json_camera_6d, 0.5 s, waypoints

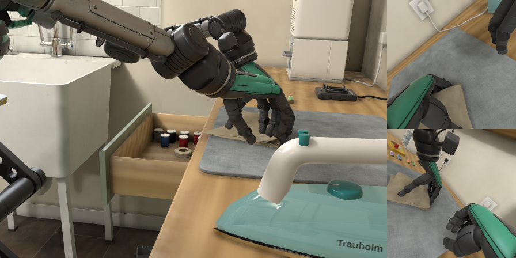R 108 5 720, 27 84 48, 79 -48 39, 16, tips 15 31 125, 21 62 126, 4 63 125, -12 63 122, -27 65 109. L 130 1 884, -18 95 26, -96 -23 16, 96, tips 15 10 124, 21 -103 125, 4 -104 125, -12 -105 121, -28 -102 104. Camera 471, 3 -95 -31
{"right": {"position": [0.108, 0.005, 0.720], "rotation": [-0.552, -0.270, 0.789, 0.788, -0.479, 0.387], "gripper": 0.016, "thumb": [0.015, 0.031, 0.125], "index": [0.021, 0.062, 0.126], "middle": [0.004, 0.063, 0.125], "ring": [-0.012, 0.063, 0.122], "little": [-0.027, 0.065, 0.109]}, "left": {"position": [0.130, 0.001, 0.884], "rotation": [-0.207, 0.221, -0.953, -0.961, -0.226, 0.157], "gripper": 0.096, "thumb": [0.015, 0.010, 0.124], "index": [0.021, -0.103, 0.125], "middle": [0.004, -0.104, 0.125], "ring": [-0.012, -0.105, 0.121], "little": [-0.028, -0.102, 0.104]}}

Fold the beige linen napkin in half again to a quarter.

{"right": {"position": [0.108, 0.005, 0.720], "rotation": [-0.551, -0.269, 0.790, 0.788, -0.479, 0.387], "gripper": 0.016, "thumb": [0.015, 0.031, 0.125], "index": [0.021, 0.063, 0.126], "middle": [0.004, 0.063, 0.125], "ring": [-0.012, 0.063, 0.122], "little": [-0.027, 0.065, 0.109]}, "left": {"position": [0.109, 0.001, 0.887], "rotation": [-0.207, 0.220, -0.953, -0.961, -0.228, 0.156], "gripper": 0.096, "thumb": [0.015, 0.010, 0.124], "index": [0.021, -0.105, 0.125], "middle": [0.004, -0.104, 0.125], "ring": [-0.012, -0.104, 0.122], "little": [-0.028, -0.103, 0.103]}}
